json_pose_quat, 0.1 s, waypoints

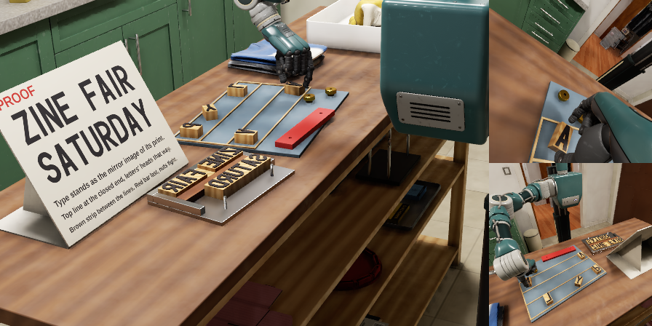R 509 -409 42, 0 0 -100, -99 15 0, 30, tips 15 16 124, 15 78 125, 6 43 74, -10 40 66, -21 39 60. Base. Camera -291 1236 664, 45 -79 -41, -88 -48 -5
{"arm": {"position": [0.509, -0.409, 0.042], "rotation": [0.000, -0.652, 0.759, -0.001], "gripper": 0.030, "thumb": [0.015, 0.016, 0.124], "index": [0.015, 0.078, 0.125], "middle": [0.006, 0.043, 0.074], "ring": [-0.010, 0.040, 0.066], "little": [-0.021, 0.039, 0.060]}, "base": [0.000, 0.000, 0.000]}

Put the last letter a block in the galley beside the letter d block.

{"arm": {"position": [0.509, -0.408, 0.034], "rotation": [0.001, -0.650, 0.760, 0.000], "index": [0.015, 0.079, 0.125], "middle": [0.007, 0.043, 0.073], "ring": [-0.010, 0.041, 0.065], "little": [-0.022, 0.039, 0.059]}}
